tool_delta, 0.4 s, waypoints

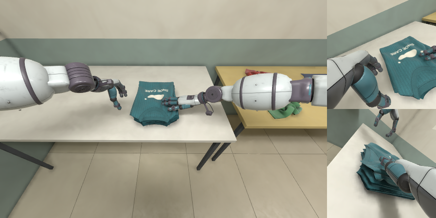R 107 600 501, -16 98 13, -91 -20 35, 35, tips 73 128 92, 37 177 120, 6 190 126. L -230 473 479, 20 98 -3, -2 -3 -100, 79, tips 21 -8 153, 30 -108 154, 5 -108 154. Base. Head 0 49. Camera 1450, 0 75 66, 100 0 0

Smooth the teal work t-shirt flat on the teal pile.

R499492507500500500500t500500500 L500500500500500500501t500500500i500500500m500500500 E499500
